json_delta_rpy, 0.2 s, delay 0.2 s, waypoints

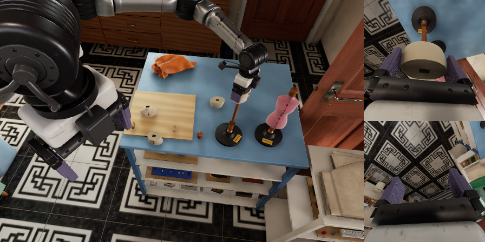R 588 -136 729, 0 0 -100, 0 100 0, 94. L 603 459 329, 0 0 -100, 2 100 0, 87. Base. Camera 792 -199 1029, -34 46 -82, 80 60 1

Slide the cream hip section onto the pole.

{"right": {"position": {"x": 0.0, "y": -0.5, "z": 0.3}}, "left": {"position": {"x": -1.6, "y": -1.2, "z": -32.0}, "rotation": {"roll": -0.3, "pitch": -11.1, "yaw": -0.5}, "grip": 0.88}}
